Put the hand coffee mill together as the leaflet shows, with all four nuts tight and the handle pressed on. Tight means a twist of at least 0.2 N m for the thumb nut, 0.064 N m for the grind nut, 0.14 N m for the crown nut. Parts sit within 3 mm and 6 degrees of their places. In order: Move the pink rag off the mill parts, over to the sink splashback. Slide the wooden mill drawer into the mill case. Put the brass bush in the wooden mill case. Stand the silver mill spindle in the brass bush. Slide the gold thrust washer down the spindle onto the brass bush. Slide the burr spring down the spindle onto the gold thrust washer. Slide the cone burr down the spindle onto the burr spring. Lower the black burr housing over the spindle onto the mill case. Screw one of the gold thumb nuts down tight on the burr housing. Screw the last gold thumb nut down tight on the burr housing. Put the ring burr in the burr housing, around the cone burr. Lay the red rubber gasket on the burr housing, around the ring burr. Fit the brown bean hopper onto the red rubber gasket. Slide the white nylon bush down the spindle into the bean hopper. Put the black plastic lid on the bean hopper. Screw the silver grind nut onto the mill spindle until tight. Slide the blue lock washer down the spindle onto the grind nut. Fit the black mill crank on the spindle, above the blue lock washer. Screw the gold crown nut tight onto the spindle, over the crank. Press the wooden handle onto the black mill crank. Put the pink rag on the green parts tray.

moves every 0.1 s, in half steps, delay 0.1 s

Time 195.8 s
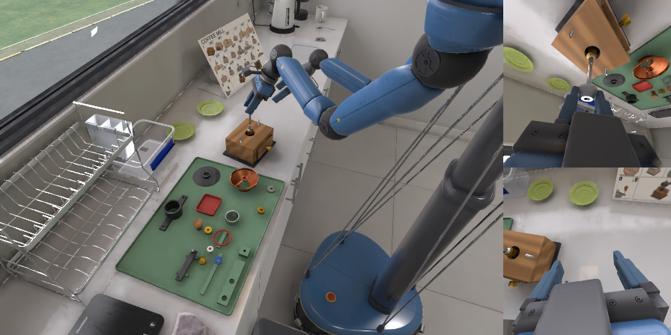C545 R528687543436575513520500598094e627652485 L497674494452588494512500401033e561638428

L500518498
L500522500
L500526500
L500526500
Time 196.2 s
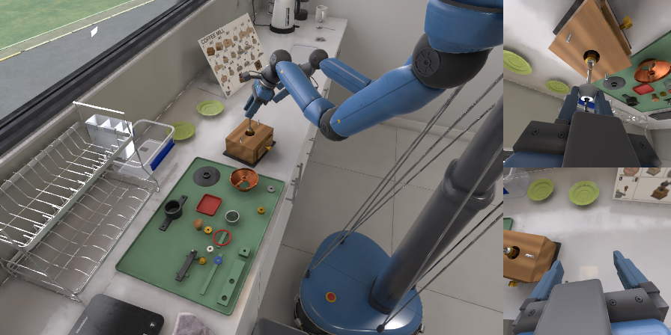C545 R528687543436575513520500598094e627652485 L497678494452588494512500401033e562638427

L502526500
L502526500
L504526498
L504518498
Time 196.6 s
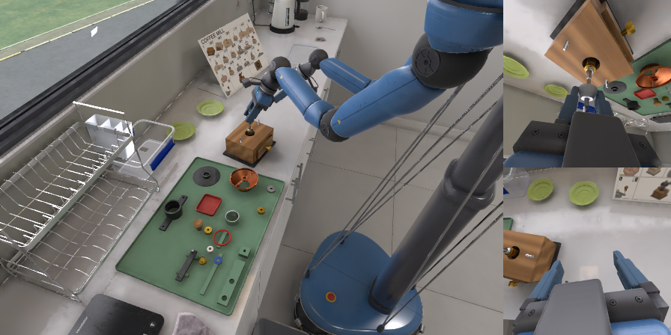C545 R528687543436575513520500598094e627652485 L497685494452588494512500401033e562639427

L502512500500502500500
hold
L500500500
hold
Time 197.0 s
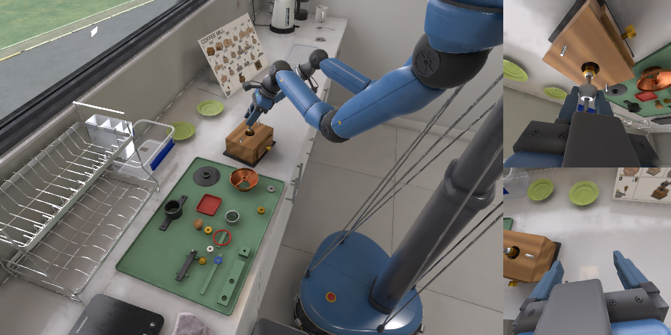C545 R528687543436575513520500598094e627652485 L497687494452588495511500401033e562639426

hold
L500500500
L500502500
L500506500
L500508498
L500506498
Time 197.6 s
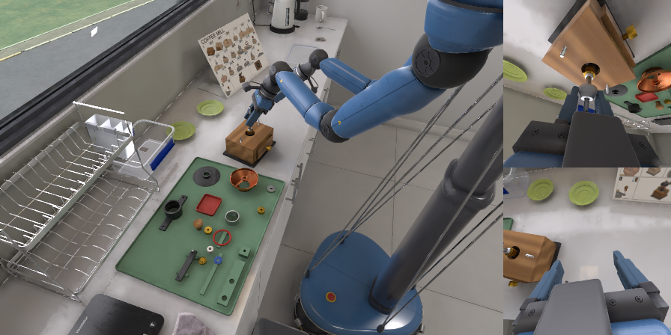C545 R528687543436575513520500598094e627652485 L497688494452588495511500401033e562639427

L500504498
L500504500
L500506500
L500506500
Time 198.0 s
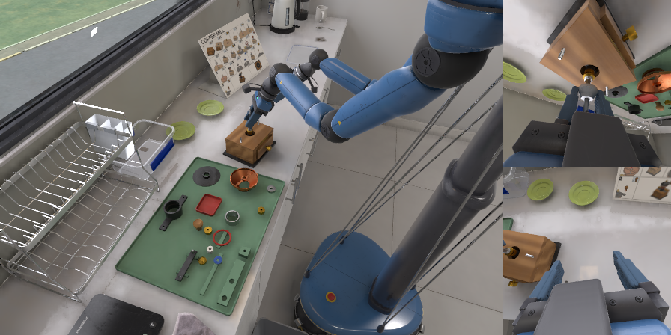C545 R528687543436575513520500598094e627652485 L497690494452588494511500401033e562639426

L500506500500498500500
L502506498
L502508500
L502510498500498500500
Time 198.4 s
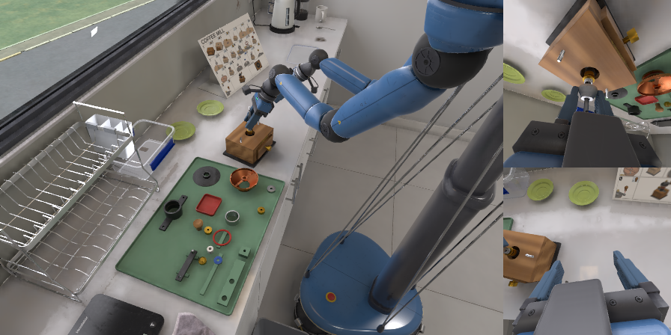C545 R528687543436575513520500598094e627652485 L497691494452588494512500401033e562639427

L500510498
L500510500500498500500
L500508500
L500506500500498500500
